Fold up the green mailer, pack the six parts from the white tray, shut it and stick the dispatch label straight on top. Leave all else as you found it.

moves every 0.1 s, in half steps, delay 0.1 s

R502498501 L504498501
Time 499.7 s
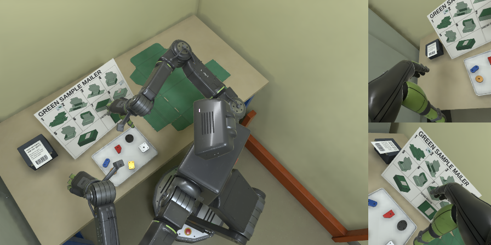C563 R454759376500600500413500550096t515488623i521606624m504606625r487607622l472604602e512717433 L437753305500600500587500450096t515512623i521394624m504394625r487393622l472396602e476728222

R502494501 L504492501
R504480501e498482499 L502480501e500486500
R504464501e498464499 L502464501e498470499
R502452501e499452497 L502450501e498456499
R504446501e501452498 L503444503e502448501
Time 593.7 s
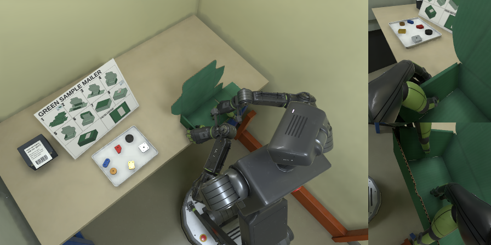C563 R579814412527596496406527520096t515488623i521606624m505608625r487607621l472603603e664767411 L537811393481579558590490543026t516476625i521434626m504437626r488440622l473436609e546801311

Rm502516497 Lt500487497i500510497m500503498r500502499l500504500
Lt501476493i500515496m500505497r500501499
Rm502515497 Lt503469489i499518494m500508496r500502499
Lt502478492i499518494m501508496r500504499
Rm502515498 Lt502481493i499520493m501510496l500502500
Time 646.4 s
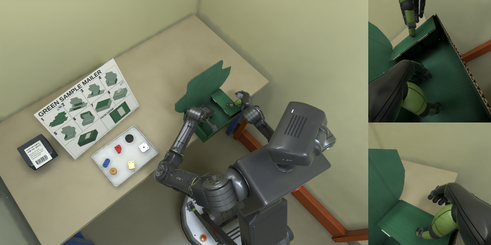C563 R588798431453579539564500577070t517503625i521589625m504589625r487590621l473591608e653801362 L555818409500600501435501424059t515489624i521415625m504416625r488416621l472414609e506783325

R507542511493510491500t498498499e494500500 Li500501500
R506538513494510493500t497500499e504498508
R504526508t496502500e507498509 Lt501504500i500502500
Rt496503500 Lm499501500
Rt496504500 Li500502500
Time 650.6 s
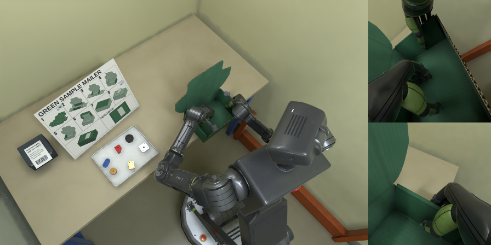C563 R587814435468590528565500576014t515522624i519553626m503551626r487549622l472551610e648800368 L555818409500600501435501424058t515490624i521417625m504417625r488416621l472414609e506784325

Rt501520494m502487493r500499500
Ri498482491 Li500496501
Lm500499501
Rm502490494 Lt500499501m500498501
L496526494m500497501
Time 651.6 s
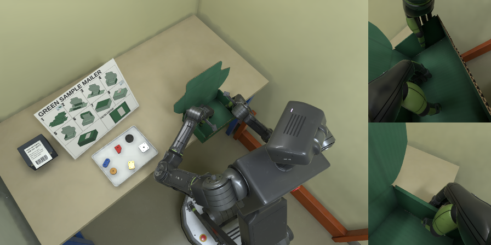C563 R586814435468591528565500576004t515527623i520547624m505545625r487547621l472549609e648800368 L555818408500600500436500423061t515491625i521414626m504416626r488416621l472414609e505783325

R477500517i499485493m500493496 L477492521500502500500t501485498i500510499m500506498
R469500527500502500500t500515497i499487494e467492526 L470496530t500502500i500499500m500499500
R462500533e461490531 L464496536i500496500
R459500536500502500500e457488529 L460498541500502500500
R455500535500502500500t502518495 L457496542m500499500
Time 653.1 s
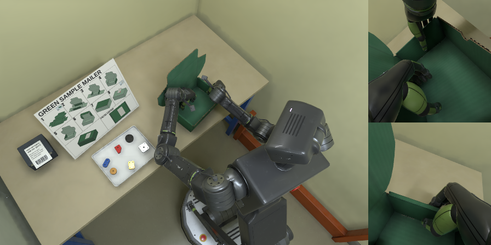C563 R562814456469591528567500574004t514526623i521545624m504545625r487547622l472549609e622792382 L531816431500600500434500425058t515490625i521417625m504417625r488416621l472414609e505772341

Rr501496498
hold
hold
L503500499
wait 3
R507500498500508500500 L501498498500502500500
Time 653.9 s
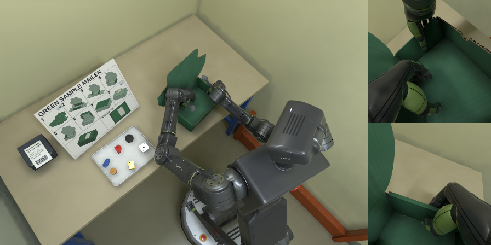C563 R562814456468591528567500574004t514526623i520544624m504545625r487546621l472549609e622792382 L531817431500600500434500425058t515490625i521417625m504417625r488416621l472414609e505772341

R511500498500514500500
R513500498500516500500
R513500498500516500500
R513500498500516500500e492494505 L503496499500502500500
R513500500501516498500e493494508
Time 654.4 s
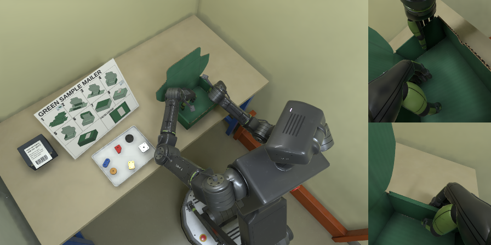C563 R563814456471590531574500568004t514526623i520544624m504545625r487546621l472549609e620791382 L531817431500600500433500426058t515490625i521417625m504417625r488416621l472414609e505772341

R515500501501516498500e493494508 L500498500
R513500500500516500500e495494509
R509500499i499487494m502492495r501497498e497494508
L503498499
hold
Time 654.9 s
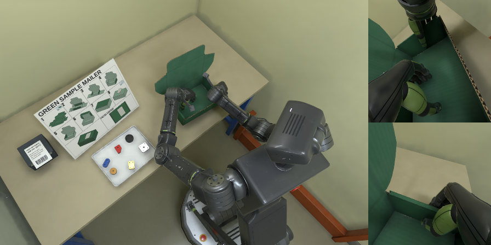C563 R566814456476590535582500557004t515526624i520544623m503545624r488545621l472549609e619790383 L531817431500600500432500426058t515490625i521417625m504417625r488416621l472414609e505771342

Rt505526491i499488494
Rt504520495i500491495m502494496r500499499
Rt501507499i500497499m501498499r500499500
Rt500499500i500501500m500501500r500501500l500501500
Rt500497500i500503501m499503500r500503500l500504500
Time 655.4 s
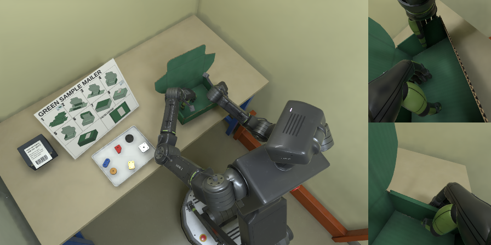C563 R566814456476591535582500557005t515525624i519545624m503545624r488545621l472549609e620790383 L531817431500600500432500426058t515490625i521417625m504417625r488416621l472414609e505771342

Rt500495499i500503500m499506500r500505500l499505500
Rt500490500i500524501m499518501r499518501l499518501
Ri501527500m499515501r499521502
Rt500499501i501519500m501513500r500514500l501511500
Rt500507501i501506500m502508500r501507500l501506499
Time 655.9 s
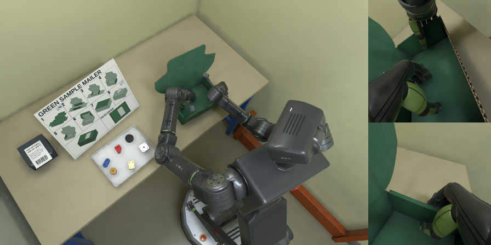C563 R567814456476591535582500557031t515515624i520562625m502560625r487562622l471564610e620790383 L531817432500600500432500426058t515490625i521417625m504417625r488416621l472414609e505771342

Rt500510500l501504499
R501494498
R497478497500492500500
R491460495500482500500t501502500
R489450494500476500500
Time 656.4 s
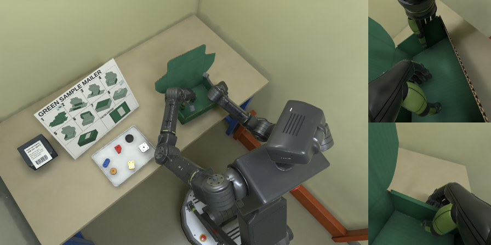C563 R566812456475591534581500558029t515524624i521568625m504568625r488569622l472571609e620790384 L531817432500600500432500426058t515490625i521417625m504417625r488416621l472414609e505771342

R489446496499474497500t500501500
R492448497499472496500
R496454499500472494500
R500462500498474493500
R502468501498478493500
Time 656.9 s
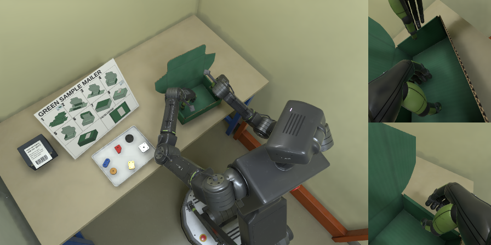C563 R563799455471592527564498577028t515525624i521568625m504568625r488569622l472571609e623789388 L531817431500600500432500426058t515490625i521417625m504417625r488416621l472414609e505771342

R503480499
R501492498500496500500
hold
hold
hold
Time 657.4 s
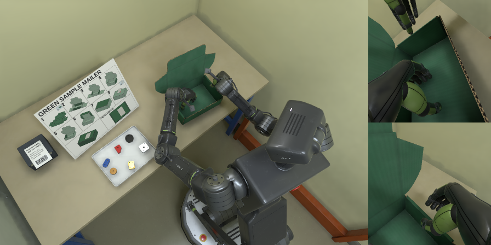C563 R563795455471593523556497583028t515525624i521568625m504568625r488569622l472571609e624788390 L531817432500600500432500426058t515490625i521417625m504417625r488416621l472414609e505771342

hold
R503498497
R506498496
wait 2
R501496498500498500500m500499500r500499500l500499500
R501496498499488496500t500504500i500496500m500495500r500495500l500495500e513498511
R501498498500476494500
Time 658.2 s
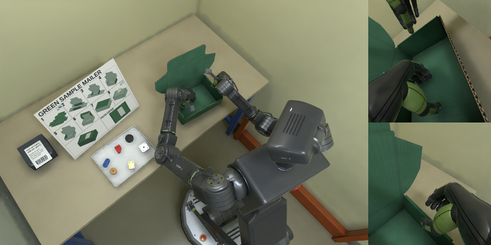C563 R564795455471593523555497583028t515525624i521568625m504568625r488568622l472571609e625788390 L531817432500600500432500426058t515490625i521417625m504417625r488416621l472414609e505771342

R501498498499470491500t500504500i500496500m500495500r500495500l500495500
R500498500499468491500t500504500i500496500m500495500r500495500l500495500
R500498500499466491500i500496500m500495500r500495500l500495500e533488525
R501498498500466489500t500503500i500496500m500495500r500495500l500495500
R501496498500466489500t500504500i500496500m500495500r500495500l500494500
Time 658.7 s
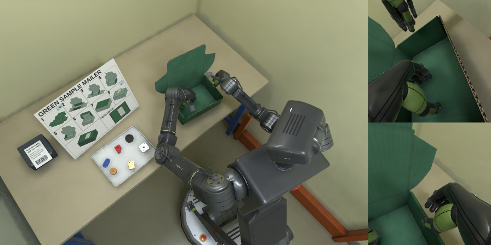C563 R564795455473595515530494595015t515531624i521562625m504560625r488560622l472562609e632787394 L531817431500600500432500426058t515490625i521417625m504417625r488416621l472414609e505772342

R498496499497466490500t500504500i500496500m500495500r500495500l500494500
R500498500497466490500t500504500i500495500m500495500r500495500l501494500
R500498500499468491500t500504500i500495500m500495500r500495500
R500498500499468491500t500504500i500495500
R499498497499466491500t500504500i500495500l500499500
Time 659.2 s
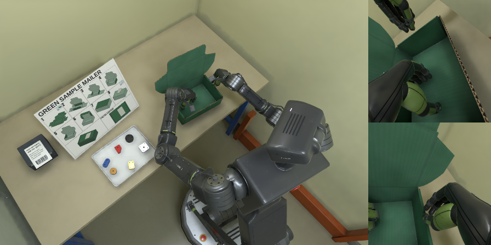C563 R564795454479598506498493600002t515537624i521555625m504552626r488552622l473554609e638784399 L531817432500600500432500426058t515490625i521417625m504417625r488416621l472414609e505772342

R499498497499466491500t500504500
R499498497499466491500i500499500e518480521
R498498499500468489500t501507498i500495498m500498499
R498498499500468489500t502517493i499489496m501495498
R499498497499466491500t503526487i499484493m501493496
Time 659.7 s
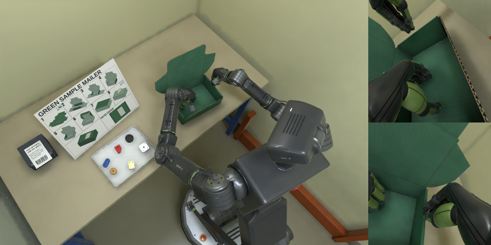C563 R564796454488599500466496594000t515541624i521552626m504550625r488551622l472553609e643780403 L531817432500600500432500426058t515490625i521417625m504417625r488416621l472414609e505771342

R501500498497468490500t504527486i498483492
R499508497498478493500t504525487m500494496
R499518496499488497500
R505522493500494500500
R507522492m501495497
